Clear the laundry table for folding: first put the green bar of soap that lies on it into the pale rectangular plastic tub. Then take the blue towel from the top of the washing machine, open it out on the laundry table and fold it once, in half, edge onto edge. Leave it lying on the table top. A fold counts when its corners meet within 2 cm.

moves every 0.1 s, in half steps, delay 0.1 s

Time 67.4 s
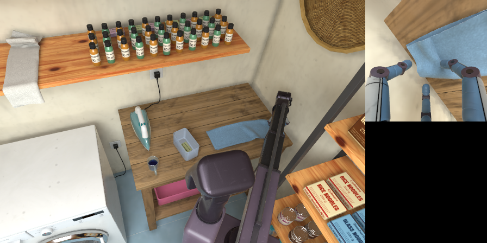C551 R668799495521598507426511566067t500458647i536521647m464521646e646739467

hold
R484500493497492499500t500498500i502501500m498501500
R464500487496484500500t500492500i507504500m493504500
R434500477494470501500t500489500i509506500m491506500
R410502468490460504500
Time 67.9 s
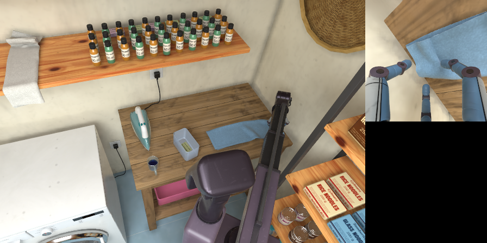C551 R667799494521598507424511564071t500456647i538522647m462522646e644739466

R394502462490452504500t500496500
R386504460489448505500i502501500m498501500
R383504459489446505500
R383504459489446505500
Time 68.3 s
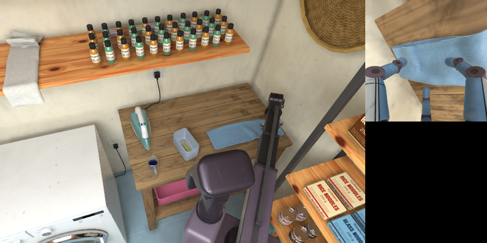C551 R652799489518598507412513545088t500448647i545526647m455526646e633739461

R383502459491446505500
R383502459491446505500
R382502460491446505500
R383502459491446505500
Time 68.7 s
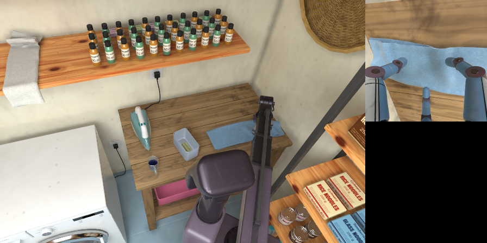C551 R635800483514599506402512518089t500448647i545526647m455526647e619739455

R383502459493446504500
R383502459494446506500
R383502459494446506500
R382502460494446506500
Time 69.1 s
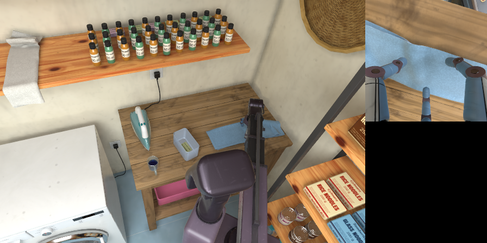C551 R617800477510599506401511489089t500448647i545526647m455526647e606739448

R383502459494446506500
R383502459494446506500
R383502459496446505500
R384502461497446507500
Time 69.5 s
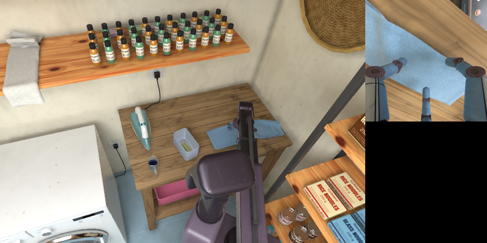C551 R599800470506600505408507462089t500448647i545526647m455526647e593739442

R383500459497446507500
R386500460497446507500
R399500466499452506500
R419500472500462504500
